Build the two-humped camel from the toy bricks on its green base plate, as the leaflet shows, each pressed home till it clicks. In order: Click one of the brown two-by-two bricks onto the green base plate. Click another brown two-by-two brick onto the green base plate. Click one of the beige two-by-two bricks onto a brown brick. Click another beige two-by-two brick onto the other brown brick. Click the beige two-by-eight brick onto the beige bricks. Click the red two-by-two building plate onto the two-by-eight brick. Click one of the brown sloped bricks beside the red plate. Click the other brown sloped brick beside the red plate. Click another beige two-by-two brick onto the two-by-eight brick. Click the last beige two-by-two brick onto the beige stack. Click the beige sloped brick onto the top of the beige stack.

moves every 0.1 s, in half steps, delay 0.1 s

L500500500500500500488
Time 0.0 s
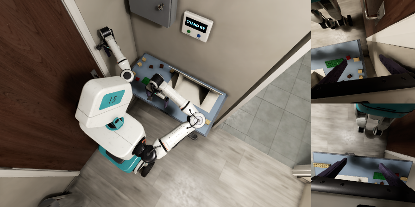C567 R494758365500600500419500558128e547715318 L415757452500600500419500558128e447721392

R502506496 L500496504503502501500
R505514490500502500496e509498485 L503490512505506501476
R509524485500504500500e515492475 L508484521509510504500
R513530478500506500496e518490468 L509478527513512506488e500504500
R515538475500506500500 L512470535516516507500
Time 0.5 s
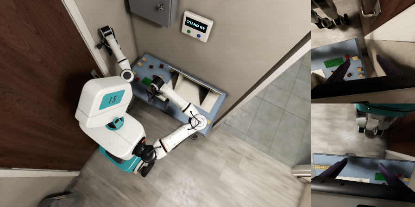C567 R495761363500600500420500560120e549715315 L416754455498600505422496562095e447720392

R516544472500508500496e520514467 L514464543520520509488e498502501
R516548469500510500500 L517460543521524511500
R518548468500510500497 L521462541520524514488e502504499
R519550465498510501500 L523462538520524514500e501512502
R518554464498508501496 L524464535518524515488
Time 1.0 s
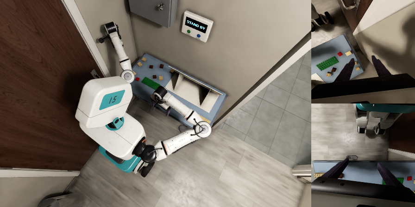C567 R500774354500600500425500567113e554718306 L421744466491597523438476574068e447721392

R518554464500508500500 L524466532518524515500e503510498
R520554464500510500496 L526466531517524516494e499516503
R520552464500510500500 L525470529516522518500
R520552464500508500496 L527472528516522518500e503512498
R520550464500508500500 L529470524516522518500
